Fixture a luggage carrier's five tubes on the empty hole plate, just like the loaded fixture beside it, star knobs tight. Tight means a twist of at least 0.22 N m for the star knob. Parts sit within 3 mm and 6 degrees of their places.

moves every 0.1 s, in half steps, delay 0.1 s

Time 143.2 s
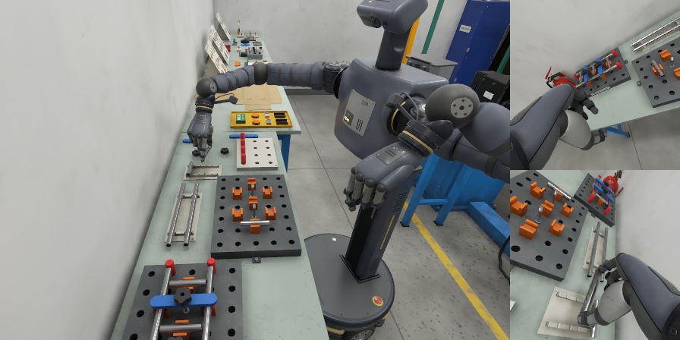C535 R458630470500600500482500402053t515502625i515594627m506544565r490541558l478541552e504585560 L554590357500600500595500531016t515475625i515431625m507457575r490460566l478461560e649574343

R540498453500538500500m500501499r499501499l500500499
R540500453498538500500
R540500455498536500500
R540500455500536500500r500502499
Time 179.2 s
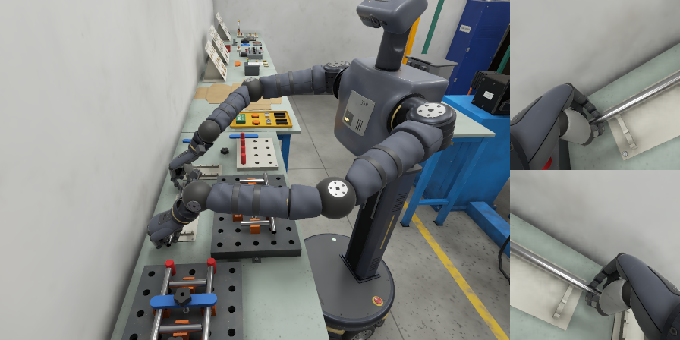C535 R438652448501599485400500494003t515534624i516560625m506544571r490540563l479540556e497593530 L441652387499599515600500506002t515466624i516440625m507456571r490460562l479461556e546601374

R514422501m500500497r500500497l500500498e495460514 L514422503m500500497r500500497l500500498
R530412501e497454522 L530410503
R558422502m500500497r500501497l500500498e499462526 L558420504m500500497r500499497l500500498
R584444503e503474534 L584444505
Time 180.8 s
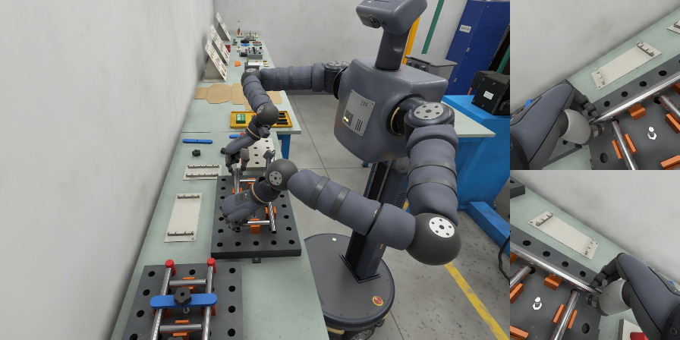C535 R485638451501599485400500494003t515534624i516560625m507545563r490542556l478542551e497587540 L490638390499599515600500506003t515465624i516440625m507455562r490458556l478459551e583598342

L500498500
hold
L498500500
R498498500 L498500502
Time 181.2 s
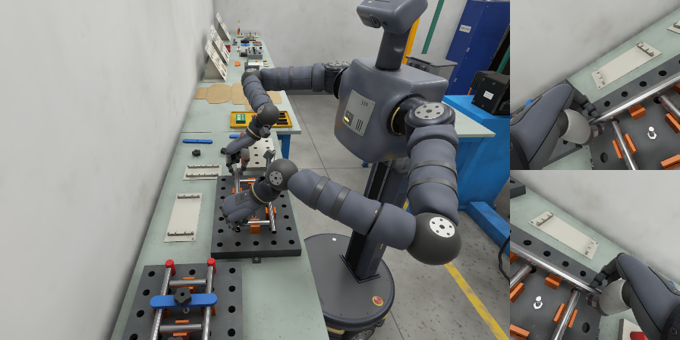C535 R486638451501599485400500494003t515534624i516560625m507545563r490542556l478542551e497587540 L490638390499599515600500506003t515465624i516440625m507455562r490458556l478459551e583598342

hold
hold
hold
R498506498 L498506500
R496514498t503514496r500501500 L496514500
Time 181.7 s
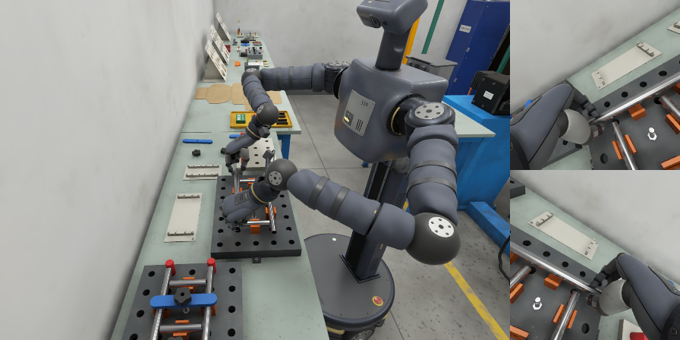C535 R485638451501599485400500494003t515534624i516560625m507545563r490542556l478542551e497587540 L489638390499599515600500506003t515465624i516440625m507455562r490458556l478459551e583598343

R498514498 L498516502
R500512500 L500512502
R504508500 L504508502
R508506500 L508506502
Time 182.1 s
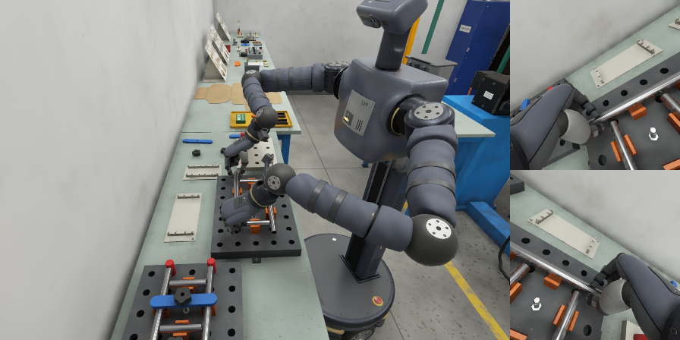C535 R485641451501599485400500494004t515534624i516560625m507545563r490543556l478542550e498588540 L489641390499599515600500506003t515465624i516440625m507455562r490458556l478459551e583600343

R506508498 L506508500
R502510498t502511497i502489497 L502510500t502489497i502510497
Rt501504499i501496499 Lt501496499i501503499
Rt500499500i500501500 L500502502t500501500i500499500
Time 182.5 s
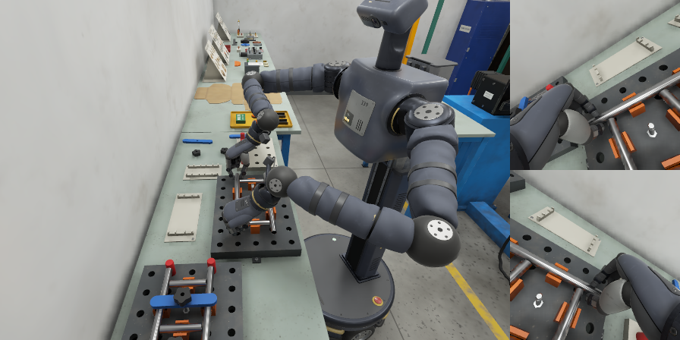C535 R486643451501599485400500494004t515534624i516560626m507545563r490543556l478542550e498590540 L490643390499599515600500506003t515466624i516440625m507455562r490458556l478459551e584600343

Rt500498500i500502500 Lt500502500i500498500
Rt500497500i499503500 Lt500503500i499497500
R502500500t500496500i499504500 Lt500504500i499496500
Rt500495500m500498503r500498504l500498504 Lt500505500m500501505r500500503l500500503
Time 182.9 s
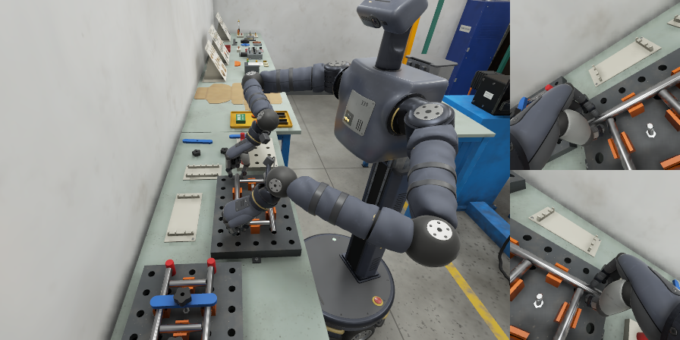C535 R486643451501599485400500494008t515531624i515563626m507545563r490543556l478542550e498590540 L490643391499599515600500506007t514468624i515437625m507455562r490458556l478459551e584601343

Rm500499503r500499504l500499503 Lm500501504r500501504l500501503
Rm500499507r500498507l501498506 Lm500501507r500500505l501502506
Rl501499502 Lm500500504r500500504
R500494500t500498500i500503500r500500503l500500502 L500496500t500503500i500497500r500500503l500500503
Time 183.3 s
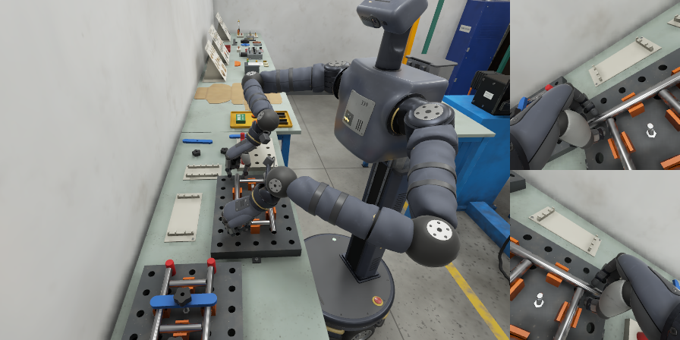C535 R486643451501599485400500494013t515527624i515566626m507543568r490541562l478540555e498590540 L490643391499599515600500506012t514472624i515434625m507457568r490458561l479460556e584601343

R500472502t500497500m500500502r500500502l500500502 L500470498m499500502r500500502l500500502
R500448508m499500502r500500502l500500503 L502442494t501503500i500497500m499500502r500500502l500500502
R503442534504500500500t500497500i500502500m499500502l500500502 L511426476t501510500i500490500m500500502
R508448564506500500500m500500502r500500502l501500501e510460554 L520424455t501518500i500482500m500500502r500501501
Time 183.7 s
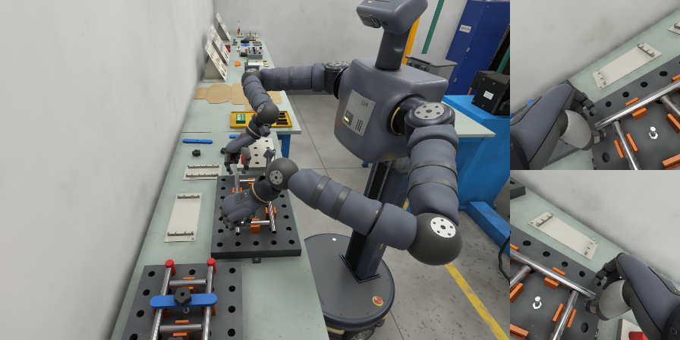C535 R486636452501599485400500494017t515525624i515569626m506543572r490540565l478539558e498587541 L490635389499599515600500506017t515476624i515430626m506456571r490458564l478461559e584598342

R509468584510500500500m500500502r500500501l501500501 L526434433498496500500t500523500i500477500m500500502r500501501e543464478
R511486592512500500500m500500502 L533448421496494498500m500500502e549466480
R511498594512500500500 L533462413496494498500m500500502r500501501e553468482
R509506592512500500500 L535474409496492498500
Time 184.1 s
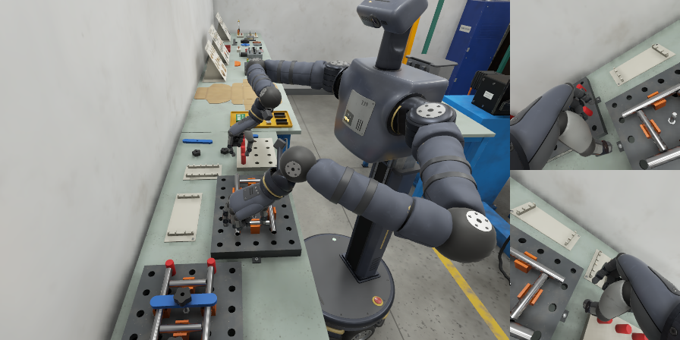C535 R488630471500600493400500494019t514523624i515570626m506543574r490540566l479540559e501580555 L496622374499599513600500509052t515499625i515406626m506456573r490459565l478461559e592591338

R507518582512500500500 L535480407494490500500
R508530568510500500500 L537484407492490500500
R506538544 L537488405492488498500
R503540520 L535490405494486498500
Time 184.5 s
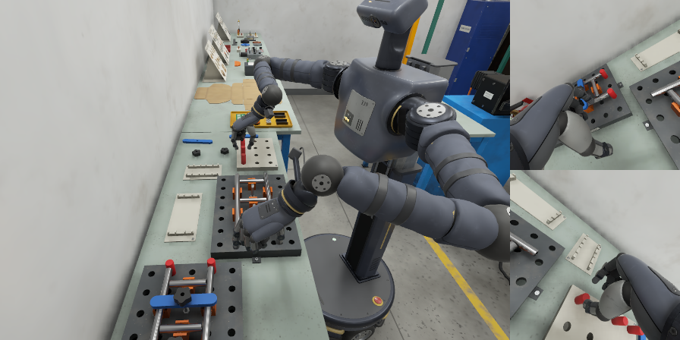C535 R489634488500600500400499494019t514523624i515570626m506543574r490540566l479540559e509581570 L504618353499600508599500517054t515500624i515406626m506457574r490460566l478461559e604586335

R500526506 L535494407492488498500
L535496409492488498500
L531496419494488498500
L526496433494490500500
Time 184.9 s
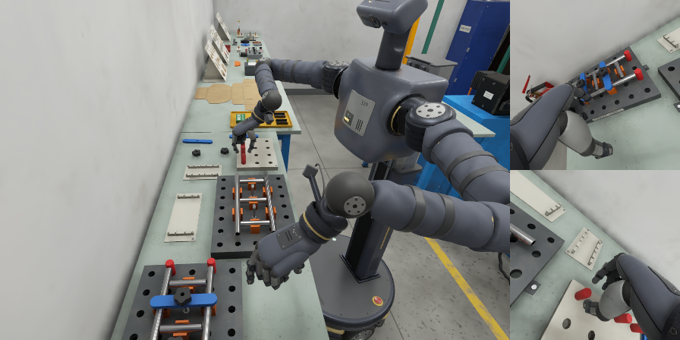C535 R489639490500600500400500494019t514523624i515570626m506543574r490540566l479540559e511583572 L512616333500600503596499526054t515500624i515406626m506457574r490460566l478461559e613584334

R500500500 L520498449494494500500
L515500463496496500500
L507500480
L502500494
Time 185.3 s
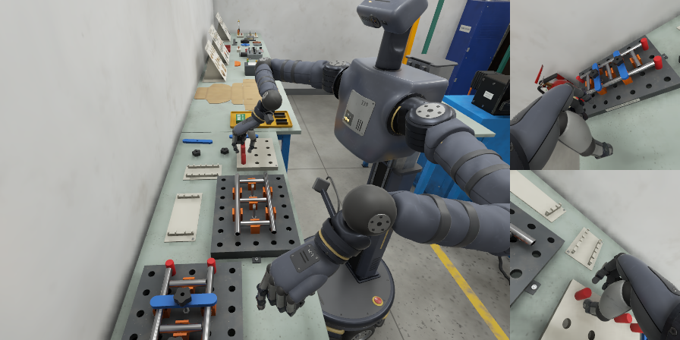C535 R489639490500600500400500494019t514523624i515570626m506543574r490540566l479540559e511583572 L516616323500600500595500530054t515500624i515406626m506457574r490460566l478461559e618582335

hold
hold
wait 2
L502500500
hold
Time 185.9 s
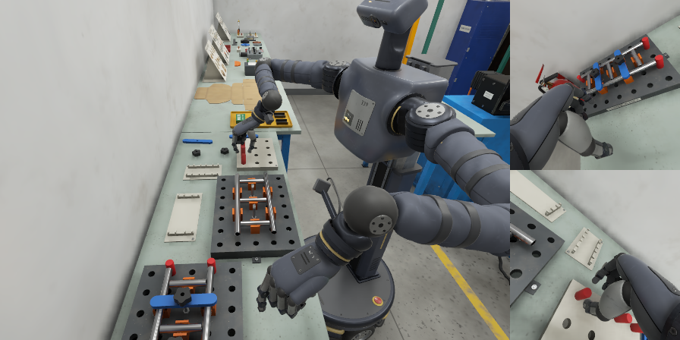C535 R489639490500600500400500494019t514523624i515570626m506543574r490540566l479540559e511583572 L516616323500600500595500530054t515500624i515406626m506457574r490460566l478461559e618582335

hold
hold
R500520500
R500540500t500501500i500497499
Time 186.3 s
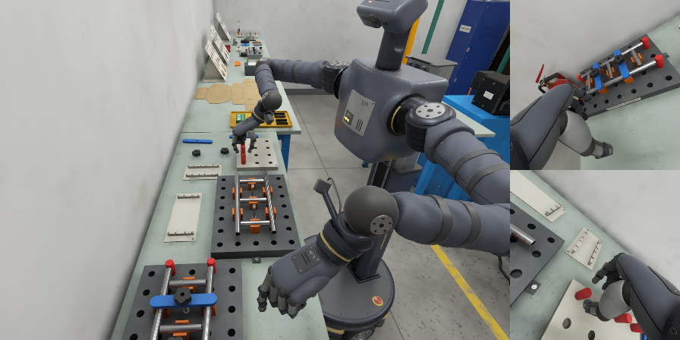C535 R489639490500600500400500494019t514523624i515570626m506543574r490540566l479540559e511583572 L516616323500600500595500530054t515500624i515406626m506457574r490460566l478461559e618582335

R500536502t501502500i500498499
R500522502i500499500 L500500502
hold
hold
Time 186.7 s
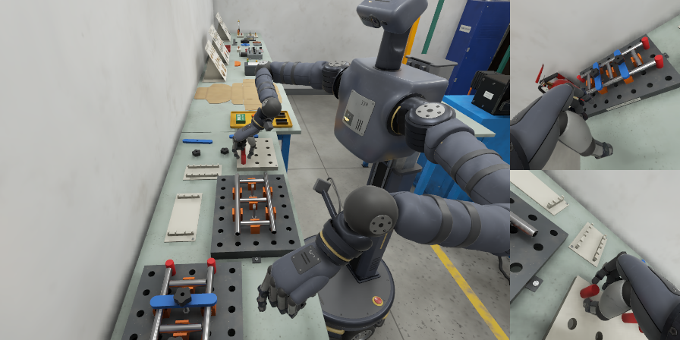C535 R489646490500600500400500494017t515525624i515569625m506543574r490540566l479540559e511587572 L516616323500600500595500530054t515500624i515406626m506457574r490460566l478461559e618582335

R500500500
R500500500500500498500t500505500i500494500
hold
Ri500493500
Rt500504500i501493500
